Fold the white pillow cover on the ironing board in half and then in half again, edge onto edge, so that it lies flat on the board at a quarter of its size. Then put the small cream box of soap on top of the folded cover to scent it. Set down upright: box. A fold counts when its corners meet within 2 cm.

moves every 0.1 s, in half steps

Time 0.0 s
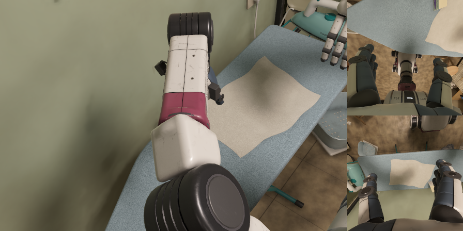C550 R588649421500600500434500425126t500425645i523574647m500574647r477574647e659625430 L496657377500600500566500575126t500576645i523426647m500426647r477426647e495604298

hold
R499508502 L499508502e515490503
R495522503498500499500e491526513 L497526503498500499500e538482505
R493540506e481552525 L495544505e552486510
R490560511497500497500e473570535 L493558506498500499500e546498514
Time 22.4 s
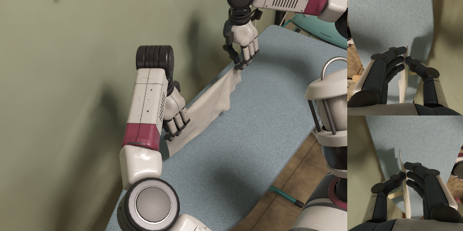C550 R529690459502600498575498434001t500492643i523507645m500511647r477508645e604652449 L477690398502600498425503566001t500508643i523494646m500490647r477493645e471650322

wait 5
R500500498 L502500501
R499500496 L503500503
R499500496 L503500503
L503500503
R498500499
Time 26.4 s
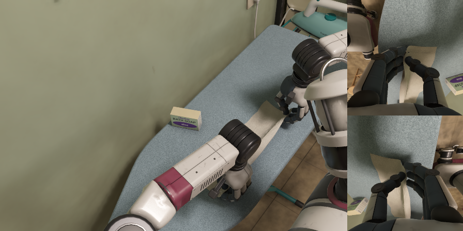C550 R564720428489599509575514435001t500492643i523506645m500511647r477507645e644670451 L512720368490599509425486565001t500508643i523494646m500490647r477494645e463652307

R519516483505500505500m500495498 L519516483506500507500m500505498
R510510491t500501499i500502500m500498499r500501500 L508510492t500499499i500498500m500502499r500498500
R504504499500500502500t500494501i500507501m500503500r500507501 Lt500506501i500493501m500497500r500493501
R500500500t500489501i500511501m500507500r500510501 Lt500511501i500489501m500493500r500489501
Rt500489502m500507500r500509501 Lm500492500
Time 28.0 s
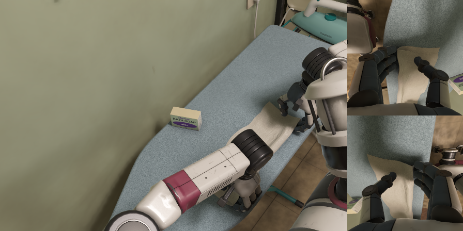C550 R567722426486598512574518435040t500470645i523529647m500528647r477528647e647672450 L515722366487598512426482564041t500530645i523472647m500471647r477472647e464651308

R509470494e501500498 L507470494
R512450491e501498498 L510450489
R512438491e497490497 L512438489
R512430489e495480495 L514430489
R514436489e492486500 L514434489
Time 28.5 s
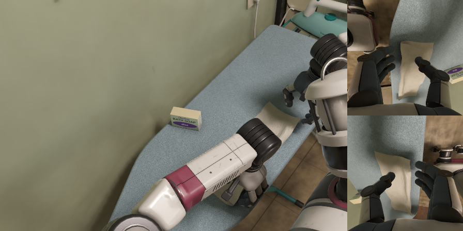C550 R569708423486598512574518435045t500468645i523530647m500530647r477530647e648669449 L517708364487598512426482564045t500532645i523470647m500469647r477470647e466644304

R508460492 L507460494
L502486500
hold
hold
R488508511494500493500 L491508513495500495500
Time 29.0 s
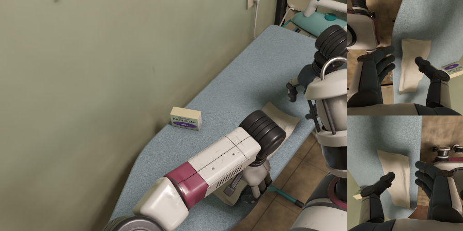C550 R570703422486598512574518435045t500468645i523530647m500530647r477530647e647669449 L518703363487598512426483565045t500532645i523470647m500469647r477470647e467641302

R475516522489500488500 L478516528491500490500
R461528534486500483500 L465526543486500483500
R456532539483500479500 L461530550483500479500e481552533
R452538542480500478500 L458536555480500478500e483558541
R452546542480500476500 L458546555480500476500
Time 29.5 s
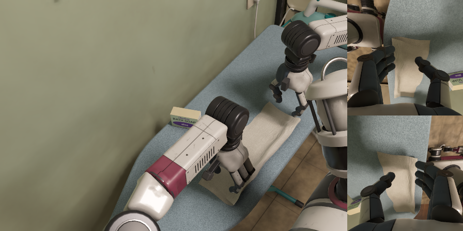C550 R561710431503600497575496434045t500468645i523530647m500530647r477530647e635668453 L510710374503600498425503566045t500532645i523470647m500469647r477470647e463652310

R465550533482500477500 L467552543482500477500
R481548517486500483500 L481552525485500481500
R493540506489500488500 L492542510489500488500
R499532502492500492500 L499532504492500492500
R498518500 L500518500
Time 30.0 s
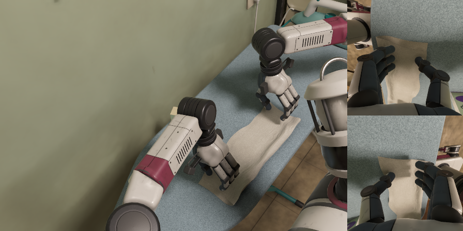C550 R556721435518597485573477436045t500468645i523530647m500530647r477530647e624671456 L505721380517597485427523564045t500532645i523470647m500469647r477470647e462663317

R500506500500500498500 L500506500500500498500
hold
hold
hold
R500502500 L500502500
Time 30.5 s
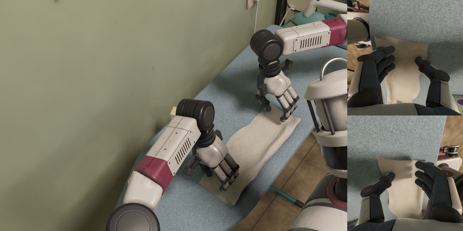C550 R556723435519597484573475437045t500468645i523530647m500530647r477530647e624671456 L505723380519597484427525564045t500532645i523470647m500469647r477470647e462664317

R500504500 L500504500
R500508500 L500508500
R500508500 L500508500
R500506500 L500506500
R500506500 L500506500
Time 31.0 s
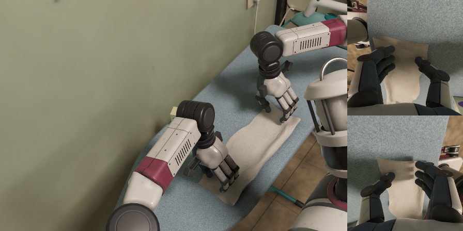C550 R556724435519597484573475436045t500468645i523530647m500530647r477530647e624672456 L505724380519597484427525564045t500532645i523470647m500469647r477470647e461665317

R500508500 L500508500
R500500500 L500500500t500501500
hold
hold
hold
Lt500502501
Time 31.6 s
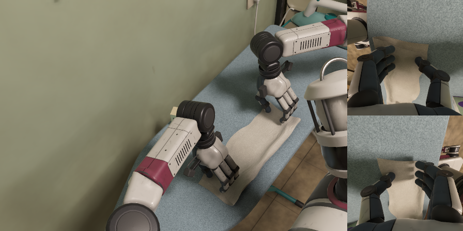C550 R556724435519597484573475436045t500468645i523530647m500530647r477530647e624672456 L505724380519597484427525564045t500532645i523470647m500469647r477470647e461664317

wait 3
L500502498
R497500495 L497502495
R494502491 L492502492
R491500490t500500499 L489502490t500501500
R489500488 L489502488
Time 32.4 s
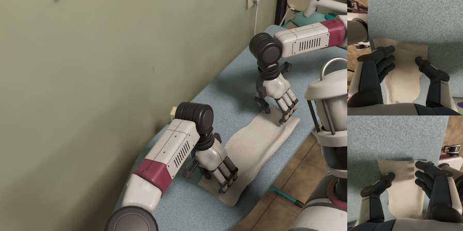C550 R555724434519597484573475436044t500468645i523530647m500530647r477530647e623671456 L505724379519597484427525564045t500532645i523470647m500469647r477470647e461664315

R489502488 L491502488
R491502490 L491502490
R494500493t500500501 L494502493498500500500
hold
Rt500499501 Lt500502500
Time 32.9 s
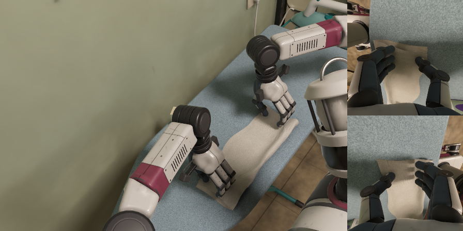C550 R553724432519597484573475436044t500468645i523530647m500530647r477530647e620670456 L503724376519597484427525564045t500532645i523470647m500469647r477470647e460664313

hold
hold
R500490500 L500488500
R500474500 L500474500t500501500
R500456500 L500456500
R500446500 L500446500t500499500
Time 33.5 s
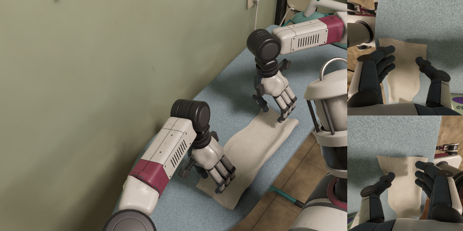C550 R553717432519597484573475436045t500468645i523530647m500530647r477530647e620668455 L503717376519597484427525564046t500533645i523470647m500469647r477470647e461662313

R500450500 L500452500
R500462500 L500464502
R500480500 L500480500
hold
hold
hold
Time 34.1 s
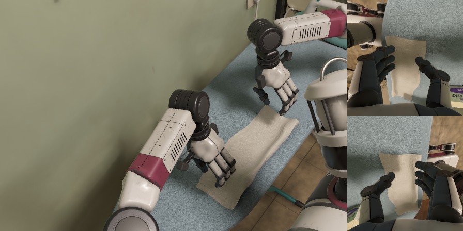C550 R553711432519597484573475436045t500468645i523530647m500530647r477530647e620665454 L502711376519597483427525564046t500533645i523470647m500469647r477470647e462657312

R500500502500524502500t500499500i500502500m500502500r500502500 L502500500500498500500t500501500i500498500m500499500r500498500
R499500504501550504500 L502500500502494500500
R499500504501572504500i500501500e533508500 L503500497502488501500e496504491
R497500505503588503500 L505502495502482501500m500499500
R495502505503602503500 L508502492502476501500
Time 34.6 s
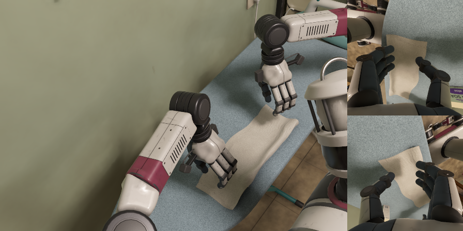C550 R553711432507597479535478409047t500467645i523532647m500532647r477532647e627666454 L503711376519597486422524558047t500533645i523468647m500469647r477468647e461658311

R495500505505608503500 L510500491503472503500
R493500506504612501500e537502493 L510498491503468503500
R491500506504612501500e530504495 L513500493505464503500
R489500507504612499500 L515500492505462503500
R489498505506612499500 L517500492503460505500
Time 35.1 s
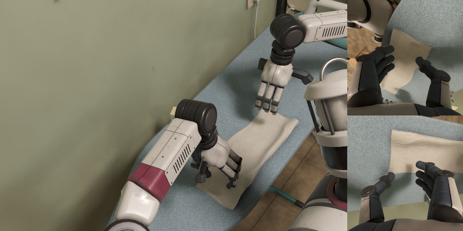C550 R550711434487598487441482421047t500467645i523532647m500532647r477532647e635666452 L507711374519598496407519532047t500533645i523468647m500468647r477468647e461654305

R486498503505614497500e494494499 L519498493503456505500e505484488
R484500502503614497500e478492503 L521500495503454505500e509476487
R480502501501612496500e467476502 L522502499503452505500
R477500499503612495500e457474500 L525500500504452507500
R477498497501614494500e447476500 L527498502502454508500
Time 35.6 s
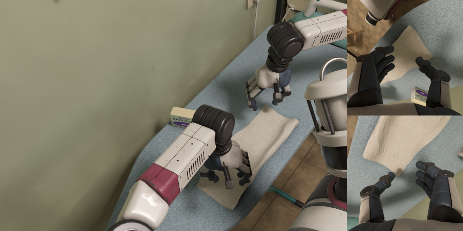C550 R546711435487599504401487500047t500467645i523532647m500532647r477532647e629661452 L512711373513599505401514495047t500533645i523468647m500468647r477468647e464647302

R474500496499614494500e440474498 L528500506501454506500
R473500492499612494500e441468493 L529500510501454506500
R472500488499612494500e440468490 L531500511499456506500e526474525
R470500485497614497500e443468487 L532500515499458506500e523488536
R469502483495614497500e447472486 L533500519499460506500e520496540
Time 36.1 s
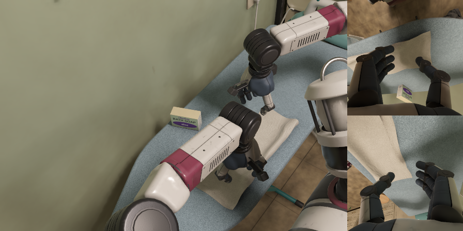C550 R539711433503600509459493591047t500467645i523532647m500532647r477532647e613653450 L520711376503600509412507452047t500533645i523468647m500468647r477468647e471639308

R466500479495612497500e451474485 L535500525499464504500e522502548
R468498477493610497500e457476483 L535500527499466504500e532494550
R469500472494598499500e465480484 L534500531499472504500e537486545
R468500469496584501500e470482485 L535500533499476504500e539486542
R467500465498564500500e466486486 L533500535500482502500
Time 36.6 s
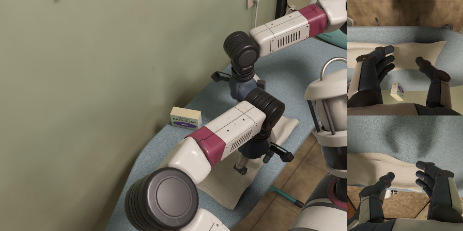C550 R530711426509600498549497587047t500467645i523532647m500532647r477532647e602647446 L529711383495600507430502429047t500533645i523468647m500468647r477468647e480637321

R467500465498546500500 L529500536500488500500
R468500462499524502500 L529500534500494500500
R471498464 L528500532
R472498468 L525500529
R475500473 L522500525
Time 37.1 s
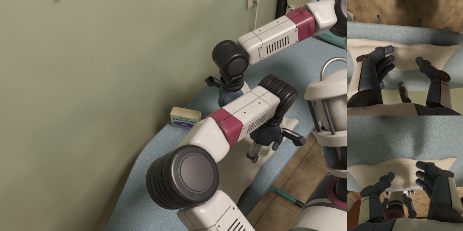C550 R522710416508600496566498575047t500467645i523532647m500532647r477532647e593643441 L537711392495600507434502425047t500533645i523468647m500468647r477468647e489636330

R481500480 L517500519
R489500486e485504497 L511500512
R494500493
L500500502
R500500500
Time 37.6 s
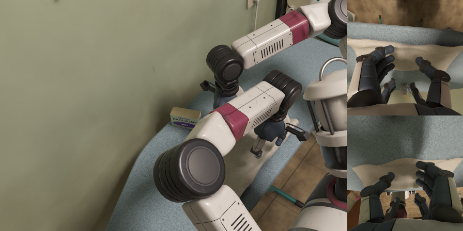C550 R519711413508600495566498575047t500467645i523532647m500532647r477532647e590643440 L539711395495600507434502425047t500533645i523468647m500468647r477468647e491637332

hold
R500502500 L500502500
R502512500 L499512502
R505522497 L499522502
R509532494 L499532502
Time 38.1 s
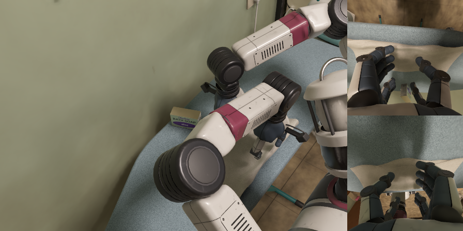C550 R519713413507600495566499575047t500467645i523532647m500532647r477532647e590644441 L539713395495600507434502425047t500533645i523468647m500468647r477468647e491637333

R508538492 L497538503e495518514
R505538495 L499538502e493518512
R503532497 L498534500
R502522500 L500524500
R500516500 L500514500
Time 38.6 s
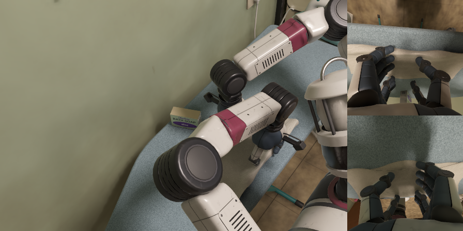C550 R521721412508600495566498575047t500467645i523532647m500532647r477532647e589646442 L539722396495600507434502425047t500533645i523468647m500468647r477468647e490641336

L498508500
R500504500
Re501506504
hold
hold
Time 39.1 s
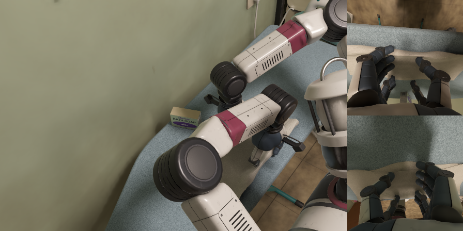C550 R521723412508600495566499575047t500467645i523532647m500532647r477532647e589647442 L539723396495600507434502425047t500533645i523468647m500468647r477468647e490641336

hold
hold
R500502500 L500504500
R500508500 L500508500
R500510500 L500510500
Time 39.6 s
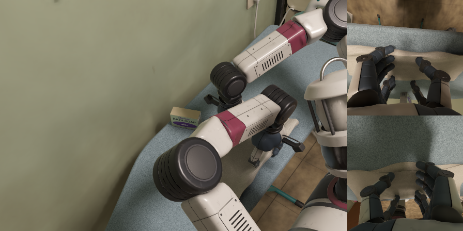C550 R521723412507600495566499575047t500467645i523532647m500532647r477532647e589647442 L538723396495600507434502425047t500533645i523468647m500468647r477468647e490641336

R500510500 L502510500
R500498500 L500500500
Lt500501500
R500496500 L502498500
hold
